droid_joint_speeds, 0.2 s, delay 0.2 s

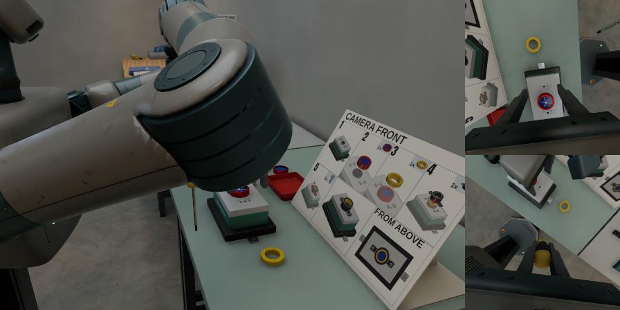R joints 113 22 -75 121 -60 98 -119, 396 -44 238, 0 0 -100, 68 -74 0, 29. L joints 103 33 -88 116 103 -93 9, 512 113 120, 1 -1 -100, -97 -26 -1, 78. Torso joints 603. Base. Camera 449 -659 511, 3 93 -37, 100 -4 -1

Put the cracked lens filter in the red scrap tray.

[0.00, 0.00, 0.00, 0.00, 0.00, 0.00, 0.00, 0.85, -0.07, 0.06, -0.03, 0.07, -0.09, 0.04, 0.00, 0.39, 0.000, 0.000, 0.000, 0.00]
